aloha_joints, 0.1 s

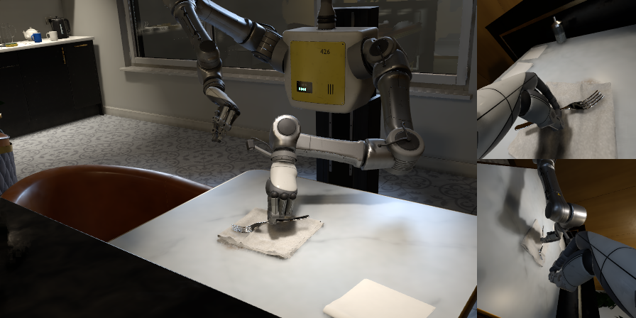R joints 120 50 -118 109 -140 11 -143, 639 -21 189, 62 5 -78, 4 99 10, 0, tips 17 41 133, 20 54 135, 7 48 74, -11 45 65. L joints 44 35 -44 97 17 -95 96, 733 223 30, 15 -15 -98, -72 -69 -1, 0, tips 19 -45 122, 20 -60 124, 7 -48 70, -11 -45 62. Torso joints 602. Camera 1631 878 588, -72 -61 -33, -62 78 -6
[0.774, 0.609, -0.771, 1.701, 0.303, -1.652, 1.678, 0.00, 0.019, -0.045, 0.122, 0.020, -0.060, 0.124, 0.007, -0.048, 0.070, -0.011, -0.045, 0.062, 2.087, 0.866, -2.060, 1.894, -2.440, 0.185, -2.495, 0.00, 0.017, 0.041, 0.133, 0.020, 0.054, 0.135, 0.007, 0.048, 0.074, -0.011, 0.045, 0.065, 0.602]

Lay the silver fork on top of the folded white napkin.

[0.764, 0.603, -0.777, 1.688, 0.291, -1.633, 1.682, 0.00, 0.018, -0.050, 0.120, 0.020, -0.056, 0.121, 0.007, -0.048, 0.070, -0.011, -0.045, 0.062, 2.086, 0.867, -2.060, 1.895, -2.440, 0.185, -2.495, 0.00, 0.018, 0.045, 0.133, 0.019, 0.056, 0.135, 0.007, 0.048, 0.074, -0.011, 0.045, 0.065, 0.602]
